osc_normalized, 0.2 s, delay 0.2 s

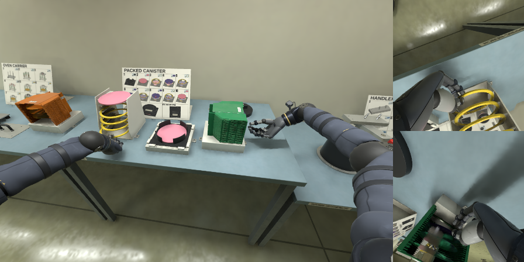R 614 -452 96, 42 91 0, 0 0 -100, 8, tips 15 35 124, 24 58 125, 6 58 125, -10 40 66, -22 39 60. L 771 197 57, 99 -9 -14, 14 -2 99, 0, tips 15 -40 124, 24 -53 125, 6 -54 125, -10 -40 61, -21 -40 55. Base. Head -17 38. Camera 133 -26 525, 75 -23 -62, -29 -96 0

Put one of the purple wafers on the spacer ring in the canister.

[0.000, 0.000, 0.000, 0.000, 0.000, 0.000, 0.82, 0.000, 0.000, 0.000, 0.000, 0.000, 0.000, 0.000, 0.000, 0.000, 0.000, 0.000, 0.000, 0.000, 0.000, 0.000, -0.225, 0.106, -0.001, 0.000, 0.000, 0.000, 1.00, 0.000, 0.000, 0.000, 0.000, 0.000, 0.000, 0.000, 0.000, 0.000, 0.001, -0.006, -0.007, -0.002, -0.005, -0.007, 0.000, 0.000, 0.000, 0.000, 0.000]
